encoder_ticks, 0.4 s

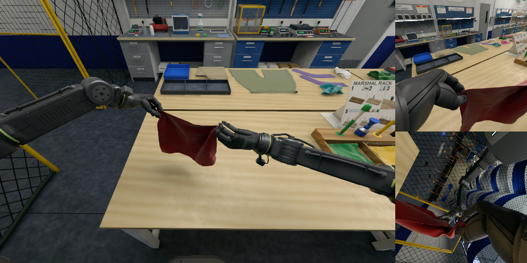R joints 63 66 -83 122 25 23 -26, 467 -72 305, 78 62 -9, -57 76 32, 0, tips 12 38 102, 17 46 105, 3 47 104, -10 42 102, -23 44 92. L joints 84 57 -80 101 97 -46 39, 561 141 299, -14 -57 -81, -97 24 0, 0, tips 13 -38 102, 18 -48 104, 4 -48 104, -11 -44 102, -23 -46 91. Torso joints 765. Base. Head 0 45. Camera 135 0 637, 71 0 -71, 0 -100 0
2768,2804,1101,3436,2327,2315,1757,0,12,38,102,17,46,105,3,47,104,-10,42,102,-23,44,92,3007,2698,1133,3195,3148,1522,2491,0,13,-38,102,18,-48,104,4,-48,104,-11,-44,102,-23,-46,91,765,0,0,2048,2048,2560

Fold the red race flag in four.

2811,2805,1071,3435,2211,2307,1717,0,14,43,100,18,42,104,3,45,103,-10,43,102,-23,45,92,3005,2695,1138,3183,3162,1516,2469,0,14,-44,100,17,-43,103,4,-47,104,-11,-45,102,-23,-47,91,765,0,0,2048,2048,2560
